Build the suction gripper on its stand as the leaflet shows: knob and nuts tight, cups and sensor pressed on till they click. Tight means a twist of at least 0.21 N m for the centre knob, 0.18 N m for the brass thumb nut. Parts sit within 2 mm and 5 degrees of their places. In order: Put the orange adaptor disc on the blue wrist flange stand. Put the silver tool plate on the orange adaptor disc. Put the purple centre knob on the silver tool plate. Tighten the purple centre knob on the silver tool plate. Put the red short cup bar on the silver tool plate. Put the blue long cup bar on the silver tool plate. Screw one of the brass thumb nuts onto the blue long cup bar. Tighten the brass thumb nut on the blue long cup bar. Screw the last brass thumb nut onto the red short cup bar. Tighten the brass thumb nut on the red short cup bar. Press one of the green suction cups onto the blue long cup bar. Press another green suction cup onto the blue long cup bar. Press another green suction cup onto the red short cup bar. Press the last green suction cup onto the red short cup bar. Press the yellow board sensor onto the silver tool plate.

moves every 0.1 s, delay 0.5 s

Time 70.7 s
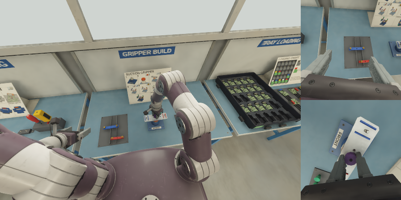C553 R509698357502600500437501578029e517578327 L401650311504575567600500494094e421542263

R500500500501556501500
R500500500501553501500
R500499500501534501500
hold
R500499500501502500500
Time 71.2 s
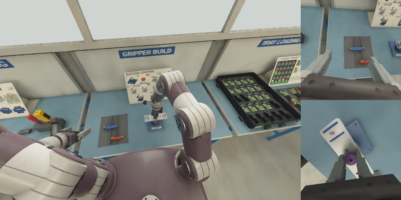C553 R508699357501600500534500594029e518578327 L401650311504575567600500494094e421542263

hold
hold
R500499500501498500510
R500499500501494500500
R501500499501475500500
